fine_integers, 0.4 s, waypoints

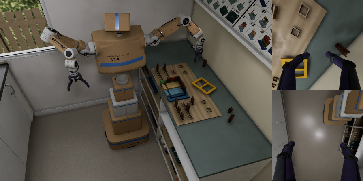R 255 -380 269, 0 0 -100, 0 100 0, 126, tips 0 -74 146, 0 74 147. L 43 744 139, 5 7 -100, -55 84 3, 45, tips 0 31 145, 0 -31 146. Base. Camera 1429 -237 1390, -67 18 -72, 26 97 -1
25497,-38027,26884,-4,-31394,-12,12610,0,-7439,14612,0,7363,14674,4307,74408,13914,-8775,29451,866,4543,0,3122,14541,0,-3081,14636,0,0,0

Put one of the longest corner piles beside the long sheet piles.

25472,-38018,26891,-4,-31405,-18,12610,0,-7436,14613,0,7360,14675,1191,79832,13649,-15368,25942,1408,4575,0,3081,14539,0,-3108,14637,-19,15,0
